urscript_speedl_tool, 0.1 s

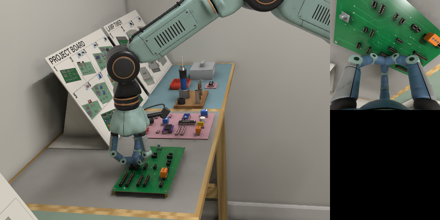R -113 479 910, 0 100 1, -21 1 -98, 0, tips 0 -7 132, 5 3 132, -6 2 131. Camera 1354, -3 36 93, 100 8 0

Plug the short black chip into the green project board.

speedl(in_tool([0.005, 0.002, -0.032, 0.00, 0.00, 0.00]), a=5)
rq_move(210)
set_thumb([0.000, -0.048, 0.008])
set_index([0.059, 0.035, 0.016])
set_middle([-0.056, 0.031, 0.015])
